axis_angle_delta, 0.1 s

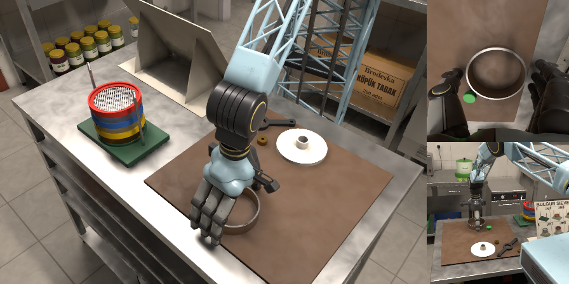R 887 151 39, 0 0 -100, 98 -17 0, 149, tips 0 -88 176, 30 85 178, 0 85 178, -30 85 178. Base. Camera 1326 393 718, -60 -40 -69, -55 84 -1

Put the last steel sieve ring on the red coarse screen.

position: 0.0 0.0 0.0; gripper: 13.9; thumb: 0.0 0.4 0.0; index: 0.0 -0.5 0.0; middle: 0.0 -0.6 0.0; ring: 0.0 -0.5 0.0
